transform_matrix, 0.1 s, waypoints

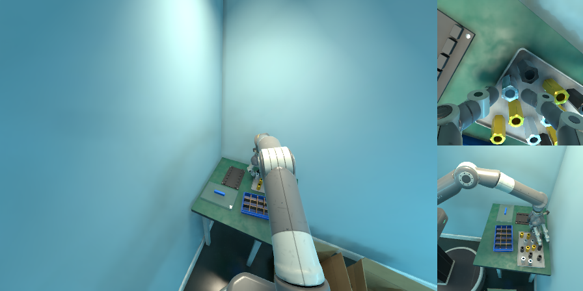R 755 145 862, 2 -5 -100, 45 -89 5, 30, tips 0 -28 176, 30 124 157, 0 26 178, -30 125 157. Base. Camera 22 184 1637, 75 25 -62, 32 -95 0
matrix: 0.894 0.447 0.021 0.755 0.448 -0.893 -0.048 0.145 -0.003 0.052 -0.999 0.862; gripper: 0.030; thumb: 0.000 -0.028 0.176; index: 0.030 0.124 0.157; middle: 0.000 0.026 0.178; ring: -0.030 0.125 0.157
base: 0.000 0.000 0.000

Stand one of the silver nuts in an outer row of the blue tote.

matrix: 0.894 0.447 0.023 0.756 0.448 -0.893 -0.048 0.145 0.000 0.053 -0.999 0.858; middle: 0.000 0.025 0.178; ring: -0.030 0.124 0.157
base: 0.000 0.000 0.001
